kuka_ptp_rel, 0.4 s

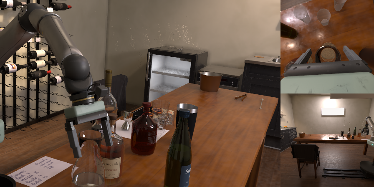R joints 76 43 -42 82 40 46 -26, -101 -659 952, -8 -37 -93, -98 21 0, 110. Torso joints 460. Base. Camera -860 -1133 1331, 88 41 -24, 43 -90 8

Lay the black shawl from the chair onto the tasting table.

PTP_REL {A1 -2.38, A2 -5.05, A3 -2.95, A4 -0.34, A5 -3.91, A6 4.85, A7 2.60}
